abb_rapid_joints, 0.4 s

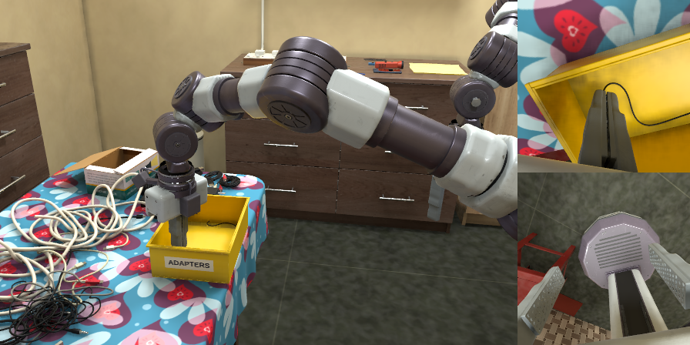R joints 125 2 -92 128 -66 26 -139, 307 30 822, 0 0 -100, 0 -100 0, 104. L joints -52 137 19 66 -58 39 124, 544 527 776, 4 1 -100, 25 -97 0, 0. Torso joints 482. Camera -164 846 1267, 75 -53 -40, -58 -82 0
T_ROB_R: MoveAbsJ [125.0,1.9,-92.2,128.3,-66.1,26.1,-138.8], vmax, fine, tool0;
T_ROB_R: g_MoveTo 104.0;
T_ROB_L: MoveAbsJ [-51.9,137.4,19.3,66.5,-57.5,39.4,123.8], vmax, fine, tool0;
T_ROB_L: g_MoveTo 0.0;
Set_torso [482.2];

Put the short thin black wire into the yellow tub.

T_ROB_L: MoveAbsJ [-54.3,136.4,20.7,67.3,-55.8,37.2,125.5], vmax, fine, tool0;
T_ROB_L: g_MoveTo 0.5;
